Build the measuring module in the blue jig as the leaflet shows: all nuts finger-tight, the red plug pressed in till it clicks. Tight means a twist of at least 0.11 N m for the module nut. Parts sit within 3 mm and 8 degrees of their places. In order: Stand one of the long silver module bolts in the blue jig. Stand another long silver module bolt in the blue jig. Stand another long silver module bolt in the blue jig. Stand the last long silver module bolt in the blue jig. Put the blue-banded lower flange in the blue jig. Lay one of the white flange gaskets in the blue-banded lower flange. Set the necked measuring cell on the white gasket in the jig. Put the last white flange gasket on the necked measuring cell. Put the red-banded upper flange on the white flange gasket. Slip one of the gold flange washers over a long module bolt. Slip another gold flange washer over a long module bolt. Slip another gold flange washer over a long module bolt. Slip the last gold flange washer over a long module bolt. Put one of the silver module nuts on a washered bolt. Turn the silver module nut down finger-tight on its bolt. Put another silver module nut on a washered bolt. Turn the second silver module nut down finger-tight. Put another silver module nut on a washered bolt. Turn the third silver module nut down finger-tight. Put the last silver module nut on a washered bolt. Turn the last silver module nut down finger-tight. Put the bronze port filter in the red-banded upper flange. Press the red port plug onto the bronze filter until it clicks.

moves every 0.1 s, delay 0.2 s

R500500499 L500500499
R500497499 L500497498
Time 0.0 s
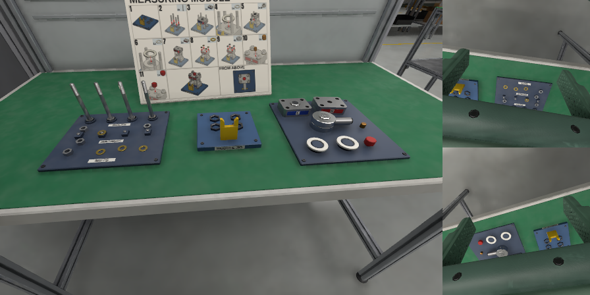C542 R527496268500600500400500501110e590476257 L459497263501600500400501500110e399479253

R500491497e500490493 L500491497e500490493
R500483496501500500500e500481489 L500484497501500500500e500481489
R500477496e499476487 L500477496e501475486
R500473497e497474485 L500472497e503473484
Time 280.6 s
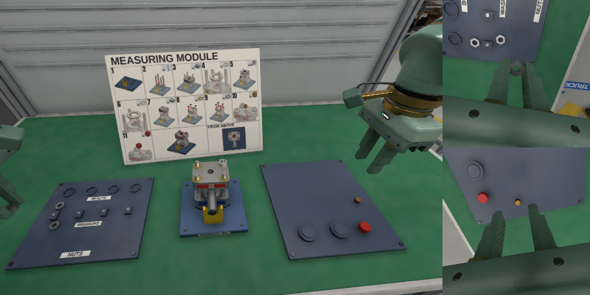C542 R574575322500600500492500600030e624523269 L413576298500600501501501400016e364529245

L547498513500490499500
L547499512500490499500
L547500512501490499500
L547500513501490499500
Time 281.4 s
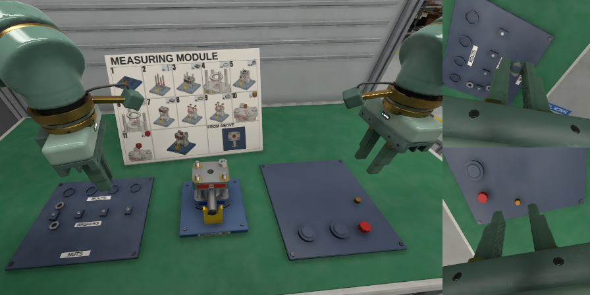C542 R574575322500600500492500600030e624523269 L452573308499600501532501405016e386516279

L546500514501490499500
L542501512501491499500
L537501510501492499500
L530501509501493499500
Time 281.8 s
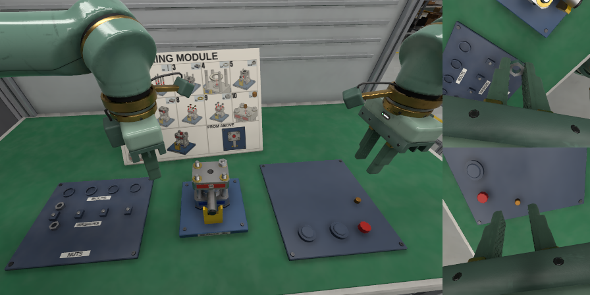C542 R574575322500600500492500600030e624523269 L472572314499600500546501411016e403515291

L524502507501495500500
L517507504500497500500
L512512502500498499500
L506513501
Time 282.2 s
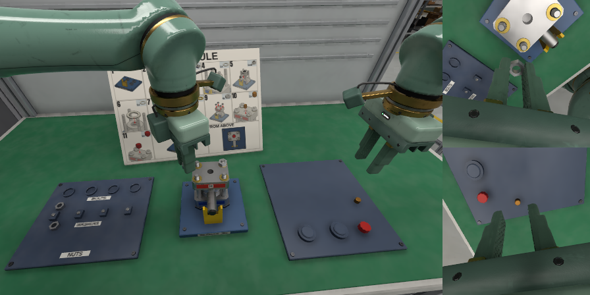C542 R574575322500600500492500600030e624523269 L485573317499600501555501417016e416515297

L502511500501499500500
L500506499
L500502500500500500500
hold
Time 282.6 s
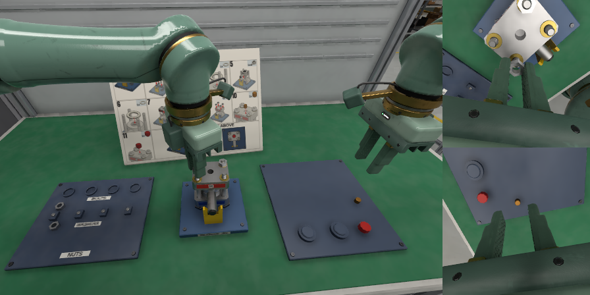C542 R574575322500600500492500600030e624523269 L489578318499600501557501418016e419518299

hold
L499499499
hold
L499500499
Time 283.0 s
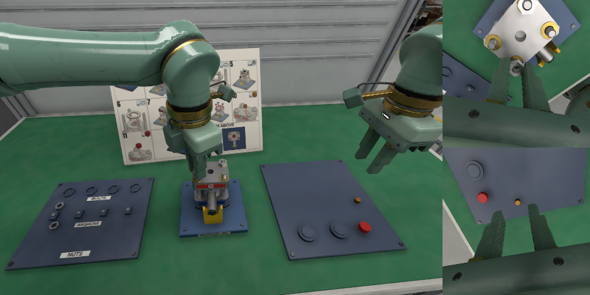C542 R574575322500600500492500600030e624523269 L489579318499600501557501418016e419519299

L499501499
L499502498
hold
L500501499
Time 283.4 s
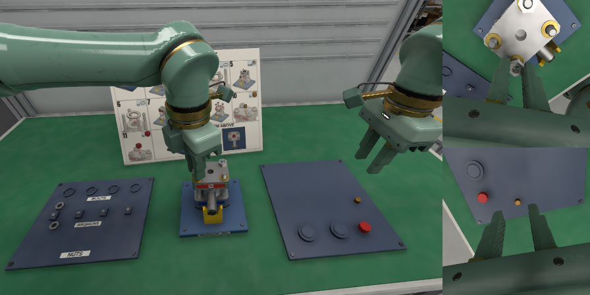C542 R574575322500600500492500600030e624523269 L488579318499600501557501418016e419519299

hold
L500501500
L499501499
L499501499
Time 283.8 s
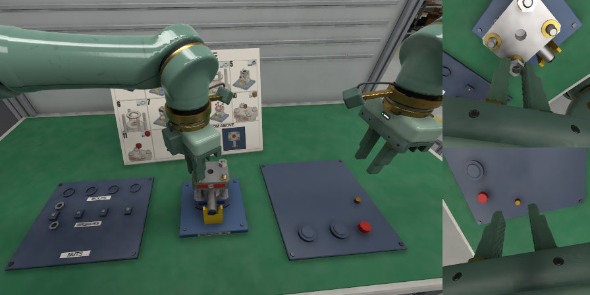C542 R574575322500600500492500600030e624523269 L488580318499600501557501418016e418519299

L500501499
hold
L500501500
L499501500
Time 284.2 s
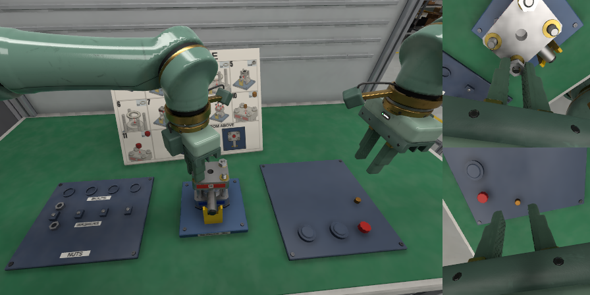C542 R574575322500600500492500600030e624523269 L488580318499600501557501418016e418520299

L499501499
L499501499
L500501499
L500502500
